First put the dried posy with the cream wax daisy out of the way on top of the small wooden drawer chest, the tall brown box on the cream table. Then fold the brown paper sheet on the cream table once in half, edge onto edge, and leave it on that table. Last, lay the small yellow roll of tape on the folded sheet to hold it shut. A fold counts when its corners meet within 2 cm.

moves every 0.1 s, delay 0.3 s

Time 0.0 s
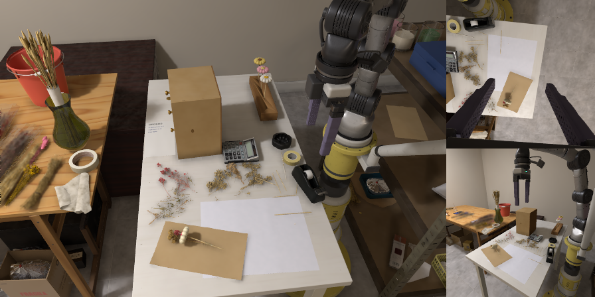C544 R548618382500600500511500401080e589569441

hold
R497503500
R493507501500501500500
R486515501500502500500
R478524501500503500500
R472532502500504500500
R468535502500505500500
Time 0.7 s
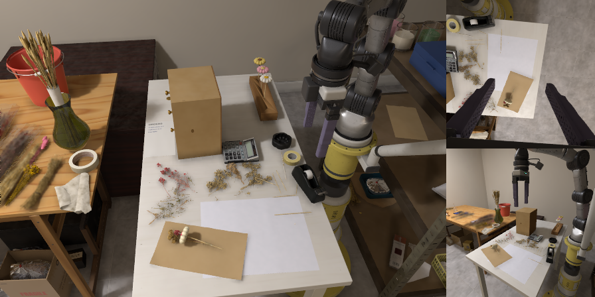C544 R545621382500600500510500400080e587570440

R466537502500505500500
R465538502500505500500
R465537502500506501500
R465537502500506501500
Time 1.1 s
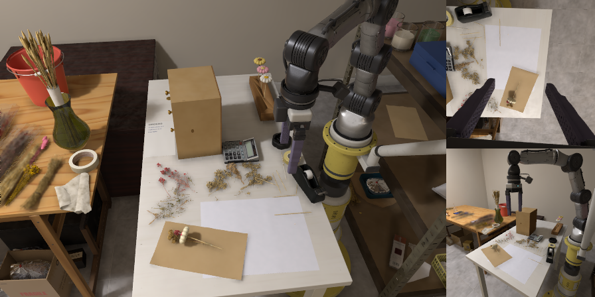C544 R532637383501600500503500400080e580573437

R466537502500505501500
R466538502500505500500
R465537502500505500500
R466537502500505501500
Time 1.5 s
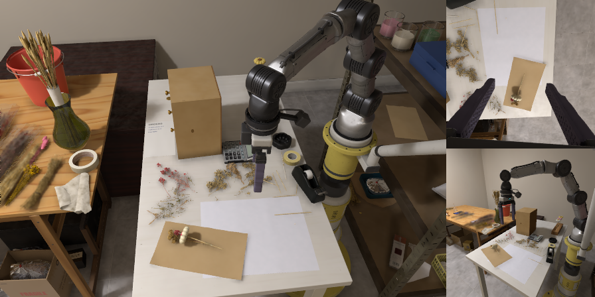C544 R516653384500600500494500400080e569580433

R466537502500505501500
R465537502500505501500
R465537502499505500500
R465537502499505501500
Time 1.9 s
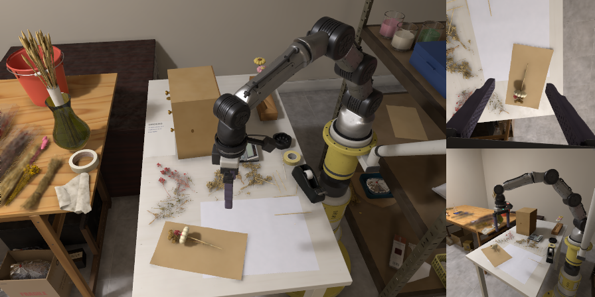C544 R501670385500600500486500401080e557590428

R466538502500505501500
R466537501500505500500
R467535502500505500500
R470533502500504501500
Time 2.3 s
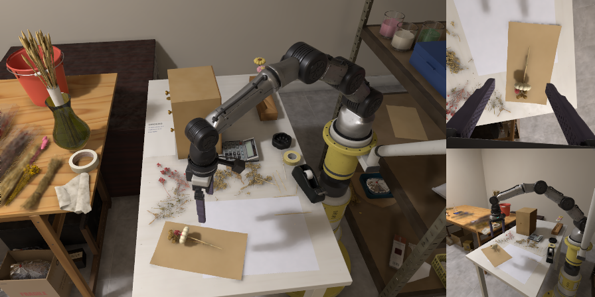C544 R486686386500600500479500402080e544605425

R476526501500503501500
R485517501500502501500
R492508500
R497503500500501500500
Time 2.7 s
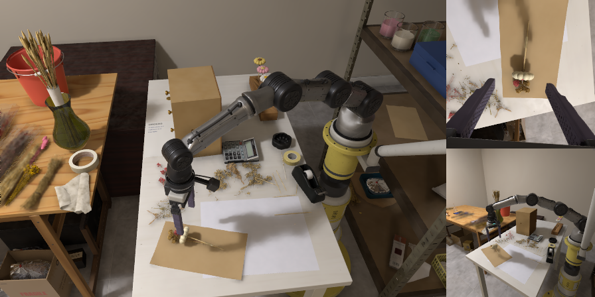C544 R473700387501600500473501404080e534622423

hold
hold
R501505499
R502512498500499500496
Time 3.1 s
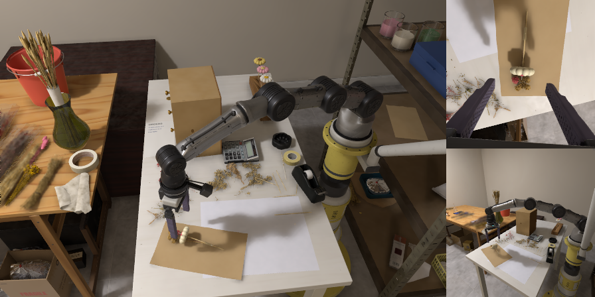C544 R471703387500600500471500404080e532626423

R503522497500498500500
R503528497500498500496
R503529498500499500497
R502527499499500501497
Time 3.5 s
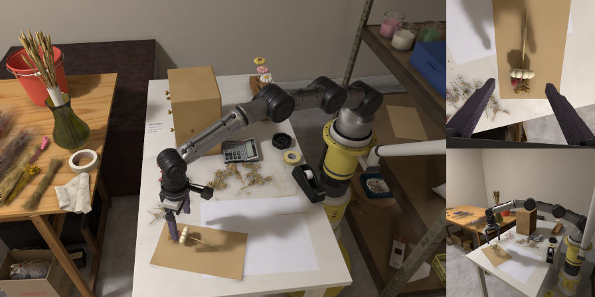C544 R471708386500600500473500404076e532628423

R501521500
R500514500500500500500
R500508500
hold
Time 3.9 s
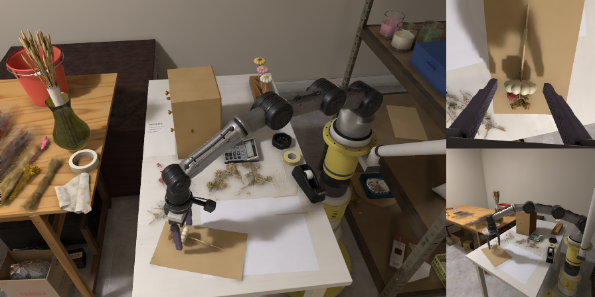C544 R472719386500600500473500404072e531632422

hold
R500500500500500500496
R500500500
R500500500500500500496
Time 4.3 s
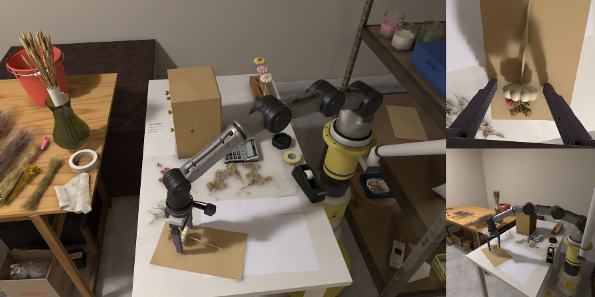C544 R472721386500600500473500404072e531634421

hold
R500500500500500500496
hold
R500500500500500500496
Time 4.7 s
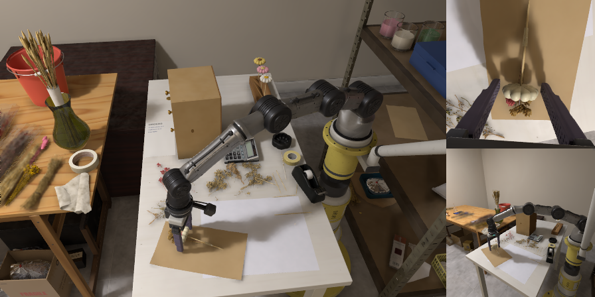C544 R472721386500600500473500404064e531634421

hold
R500500500500500500496
hold
R500500500500500500496
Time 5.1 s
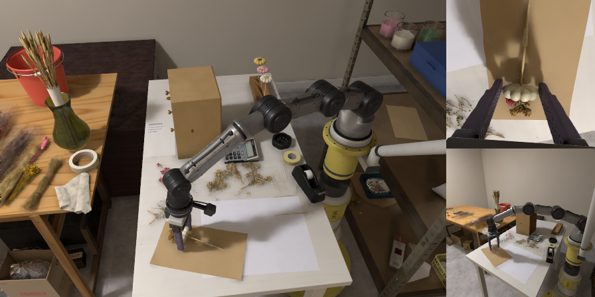C544 R472721386500600500473500404056e531634421

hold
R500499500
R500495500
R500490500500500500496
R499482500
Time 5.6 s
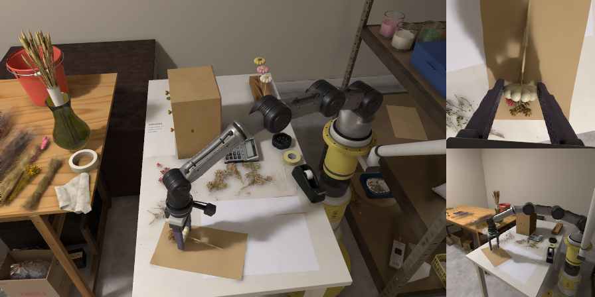C544 R472721386500600500473500404051e531634421

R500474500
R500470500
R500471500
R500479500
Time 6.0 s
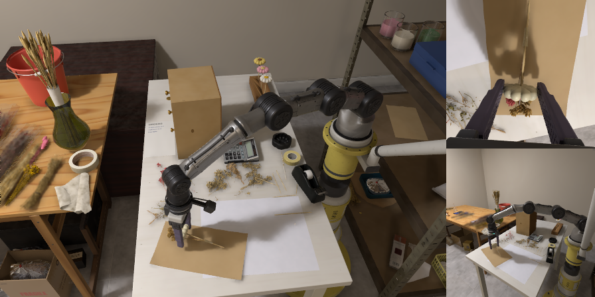C544 R472715386500600500473500404052e532629422

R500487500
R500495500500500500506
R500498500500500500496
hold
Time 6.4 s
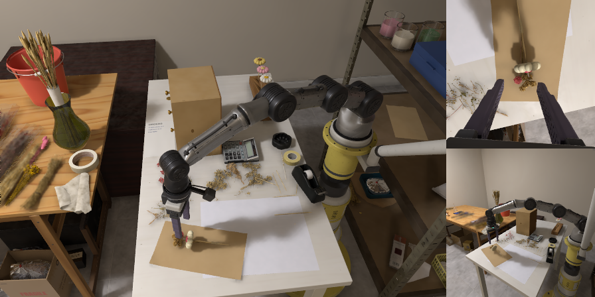C544 R472705386500600500473500404049e533625423

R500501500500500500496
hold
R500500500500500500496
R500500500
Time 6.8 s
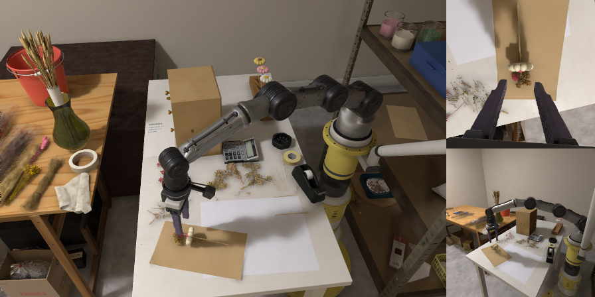C544 R472704386500600500473500404039e533625423

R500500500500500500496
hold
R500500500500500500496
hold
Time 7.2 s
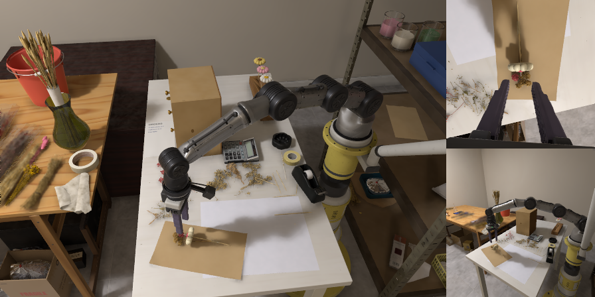C544 R472704386500600500473500404031e533625423

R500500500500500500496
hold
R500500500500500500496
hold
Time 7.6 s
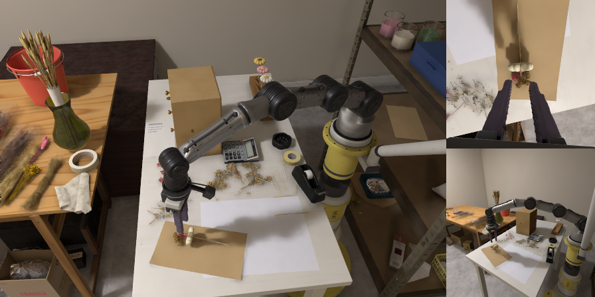C544 R472704386500600500473500404023e533625423

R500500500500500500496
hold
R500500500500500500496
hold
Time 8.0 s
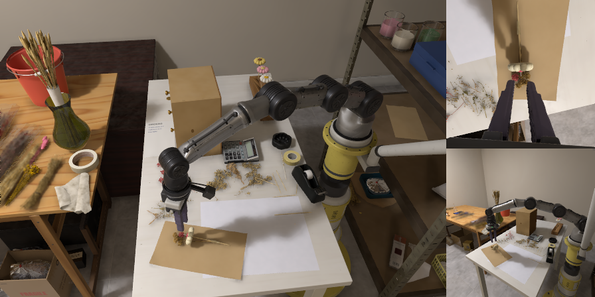C544 R472704386500600500473500404015e533625423

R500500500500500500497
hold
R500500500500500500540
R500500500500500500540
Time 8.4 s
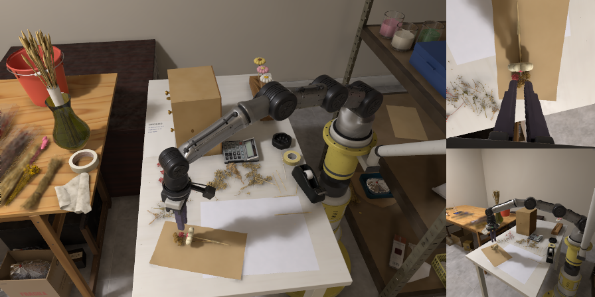C544 R472704386500600500473500404006e533625423

R500500500500500500540
R500500500500500500540
R500500500500500500540
R500500500500500500527
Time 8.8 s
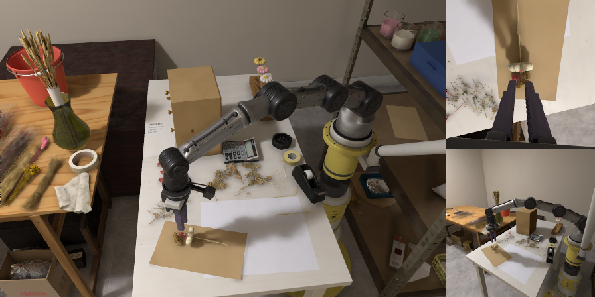C544 R472704386500600500473500404028e533625423

hold
hold
hold
R502503500500498500500
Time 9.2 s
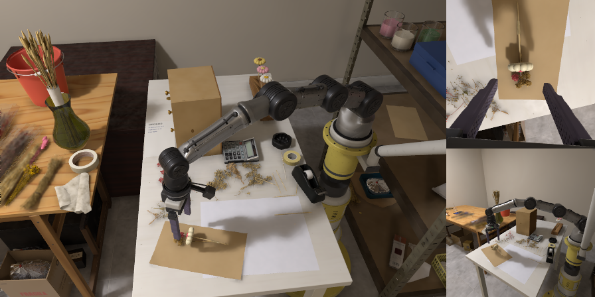C544 R472704386500600500473500404077e533625423

R504506499500496500500
R507511498500493500500
R509516499500491500497
R507519499500492500500
R505520499500495500500
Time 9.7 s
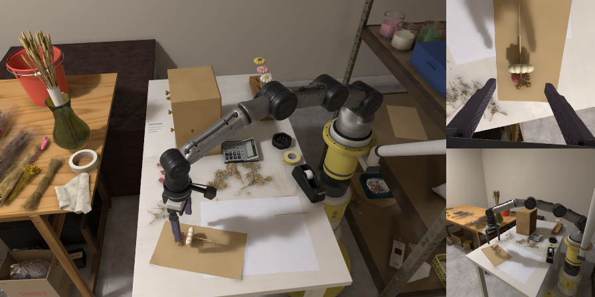C544 R473706386500600500478500403077e534624422

R503522500
R501523500
R500519500
R499512500
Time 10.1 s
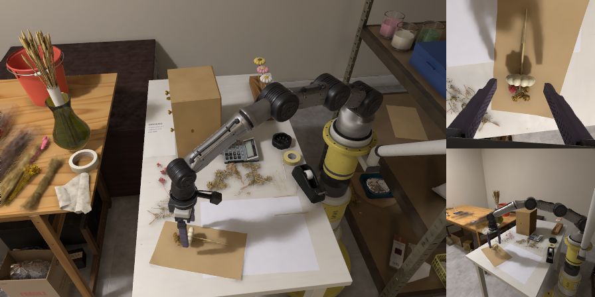C544 R476714385500600500487500401074e534626421

R499506500500500500497
R500502500500500500497
R500500500
R500500500500500500495
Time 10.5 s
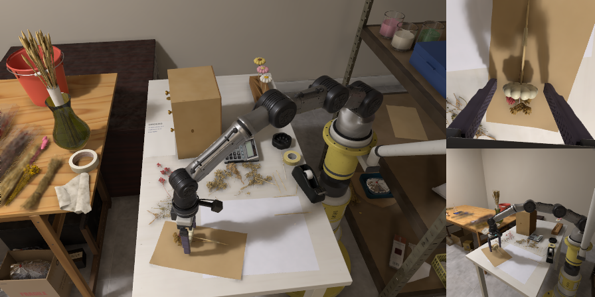C544 R476721385500600500487500401074e533630421

hold
R500500500500500500495
hold
R500500500500500500495
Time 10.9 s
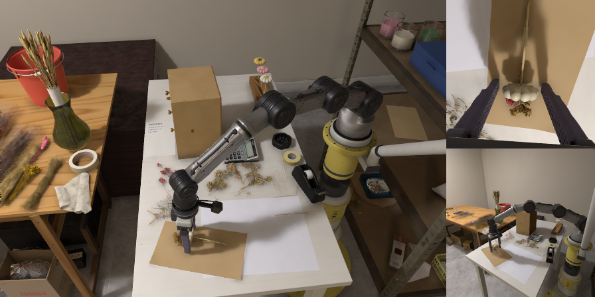C544 R476722385500600500487500401066e533630421

hold
R500500500500500500495
hold
R500500500500500500495
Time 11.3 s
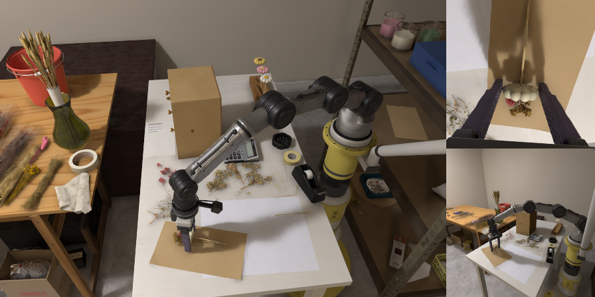C544 R476722385500600500487500401056e533630421

hold
R500499500500500500495
R500495500
R500490500
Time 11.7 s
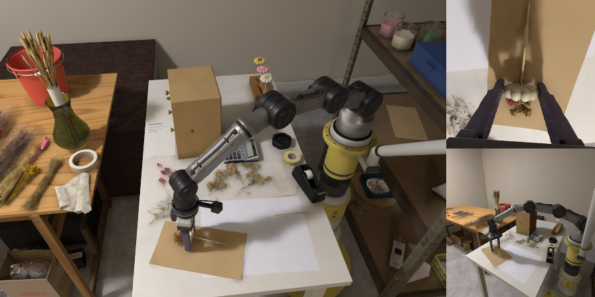C544 R476722385500600500487500401051e533630421

R500482500
R500474500
R500470500
R500472500
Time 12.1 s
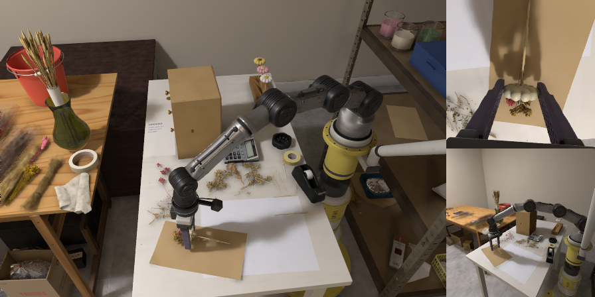C544 R476717385500600500487500401051e534627421

R500479500
R500487500
R500494500
hold
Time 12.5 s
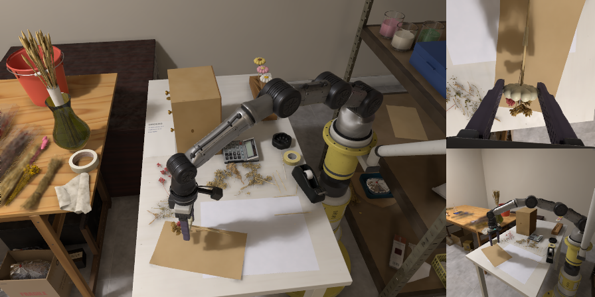C544 R476705385500600500487500401051e535621422

hold
hold
R500496504500501500500
R500489509500502500500
R499479517500504500500
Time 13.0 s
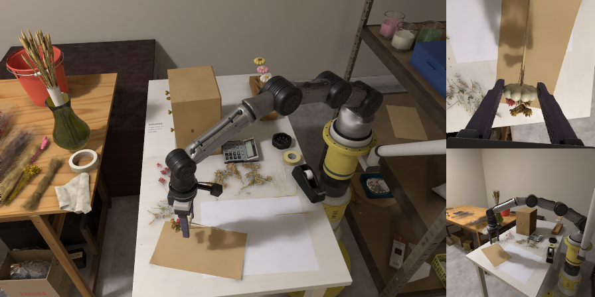C544 R476704385500600500487500401051e536621422

R499472525500507500500
R499465530500508500500
R499463533501508499500
R499461533501509499500
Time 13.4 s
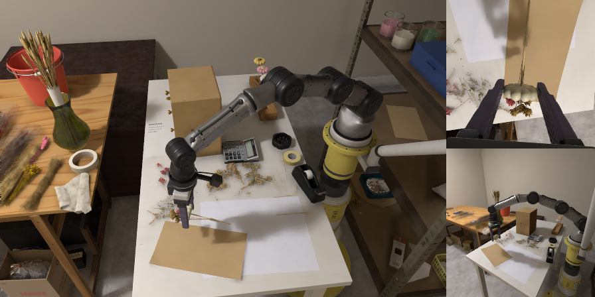C544 R476696392500600500481500402051e537613427

R498461533500509500500
R498461533500509500500
R499461534500509500500
R499461534501509500500
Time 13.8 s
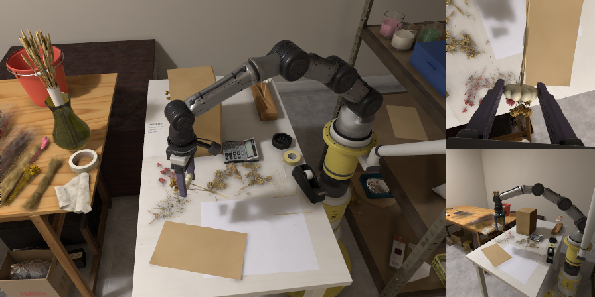C544 R476679407500600500468500405051e541601437

R499463535501509500500
R498465537500509500500
R498468539500509499500
R498472542500510499500
